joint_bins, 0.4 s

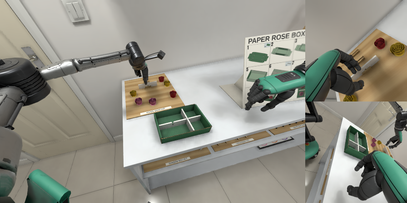R joints 99 43 -80 66 129 -89 -84, 573 -176 876, -5 13 -99, -31 94 14, 25, tips 14 19 125, 15 75 125, 7 43 74, -10 40 66, -22 40 59. L joints 113 54 -102 91 58 -69 71, 666 309 863, 4 2 -100, -90 -44 -4, 23, tips 15 -28 125, 23 -66 126, 6 -66 126, -10 -40 66, -22 -39 60. Torso joints 149. Base. Head 23 29. Camera 194 36 1192, 65 34 -67, 38 -92 -10

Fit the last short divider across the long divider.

128 128 128 129 128 128 128 67 128 128 128 128 128 128 128 128 128 128 128 128 128 128 128 129 112 123 93 133 126 135 62 128 128 128 128 128 128 128 128 128 128 128 128 128 128 128 128 128 128 128 128 128
